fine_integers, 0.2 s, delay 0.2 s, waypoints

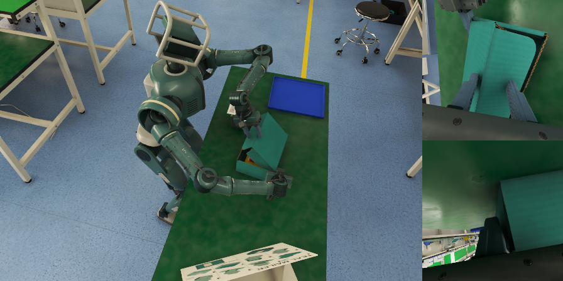R 569 -84 48, -8 82 -57, -100 -10 0, 0. L 418 -27 185, 46 -2 -89, -89 2 -46, 46. Base. Camera 538 -976 1215, -21 62 -76, 93 35 3
56909,-8364,4799,-17331,15739,9023,0,41776,-2724,18476,-19324,19854,-4855,4562,0,0,0

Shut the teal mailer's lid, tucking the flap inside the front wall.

56853,-8315,4697,-17485,15607,9102,12,42033,-2744,16539,-18889,19416,-5448,4363,28,-47,7
